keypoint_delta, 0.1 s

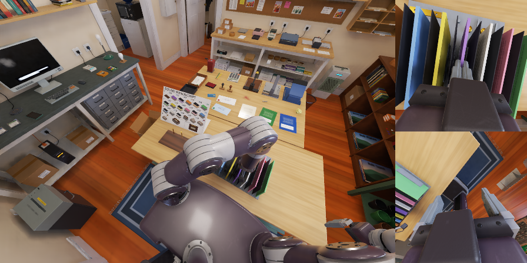R 521 612 -36, 1 100 0, 39 0 -92, 94. L 289 772 332, 27 87 42, 84 0 -54, 6. Base. Head 33 54. Camera 917, 0 81 59, 100 0 0

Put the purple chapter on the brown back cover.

R500500500 L501460501496500503506500496 B500500500
